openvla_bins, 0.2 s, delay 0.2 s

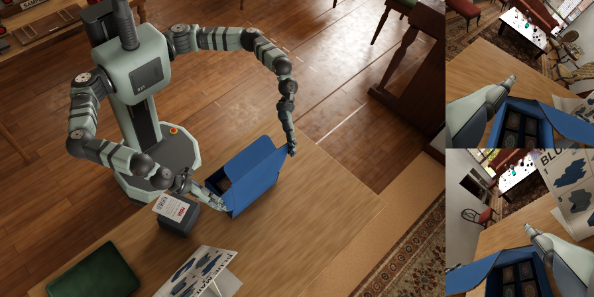R -6 117 1140, 77 -35 53, 35 93 11, 23, tips 47 87 62, 22 121 82, 4 126 89, -15 122 81. L 183 -26 1234, -67 72 -18, -67 -69 -26, 26, tips 47 -87 62, 22 -121 81, 4 -129 86, -15 -122 81. Base. Camera 2017, 1 -54 -84

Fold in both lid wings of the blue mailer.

130 127 129 130 139 142 75 128 128 128 128 128 128 128 128 128 128 128 128 126 129 128 128 117 115 80 128 128 128 128 128 128 128 128 128 128 128 129 128 128 128
